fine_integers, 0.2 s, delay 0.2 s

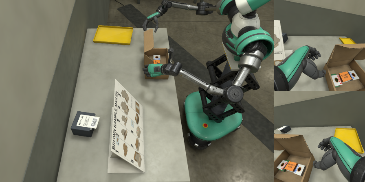R 590 -185 181, 5 71 -71, 100 -7 0, 52, tips 15 13 124, 21 80 125, 4 81 125, -12 81 121, -28 83 109. L 592 193 184, 5 -71 -71, -100 -7 0, 52, tips 15 -13 124, 21 -80 126, 4 -80 125, -12 -81 122, -27 -83 109. Base. Camera 678 1224 1208, 1 -63 -77, -100 -1 0
59037,-18537,18074,-18264,-17082,-7565,5242,1493,1293,12394,2092,8014,12533,422,8055,12512,-1244,8105,12136,-2786,8316,10895,59195,19343,18373,18312,-17054,7612,5241,1525,-1298,12387,2085,-8043,12560,406,-8035,12535,-1224,-8077,12185,-2735,-8311,10903,0,0,0

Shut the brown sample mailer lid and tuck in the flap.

63612,-16323,18184,-17566,-17649,-7263,5280,1501,1305,12395,2102,8058,12486,430,8056,12474,-1241,8109,12132,-2774,8240,10870,63900,17232,18135,17387,-17678,7229,5239,1533,-1305,12389,2133,-8122,12494,408,-7997,12482,-1222,-8037,12138,-2731,-8306,10906,-23,0,0
